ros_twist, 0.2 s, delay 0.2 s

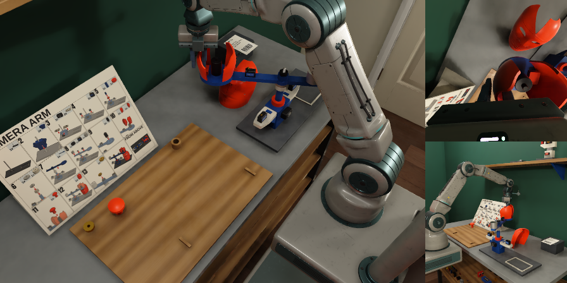R 631 -39 241, 1 1 -100, -78 -63 -2, 20. Base. Camera 50 613 946, 39 -49 -78, -78 -63 0

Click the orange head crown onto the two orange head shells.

twist: {linear: {x: -0.098, y: 0.093, z: 0.108}, angular: {x: -0.07, y: -0.05, z: 0.00}}
gripper: {position: 0.020}
cmd_vel: {linear: {x: 0.000, y: 0.000}, angular: {z: 0.00}}
